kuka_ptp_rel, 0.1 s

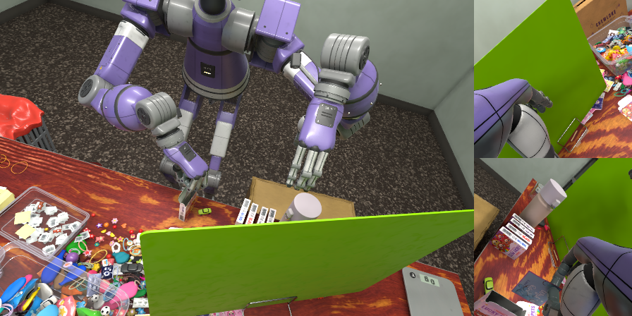R joints 77 13 -50 104 -131 77 166, 497 94 908, 21 4 -98, 25 96 9, 0, tips 18 37 106, 19 49 108, 7 45 63, -10 43 55. L joints 89 55 -17 114 64 -111 32, 495 306 1115, 0 0 -100, -100 0 0, 96, tips 15 12 123, 21 -106 124, 4 -106 125, -13 -107 122. Torso joints 395. Camera 912 186 1524, -68 0 -73, -21 96 20

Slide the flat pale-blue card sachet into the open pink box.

R: PTP_REL {A1 -0.12, A2 -0.41, A3 0.27, A4 -1.77, A5 1.57, A6 0.48, A7 -0.06}
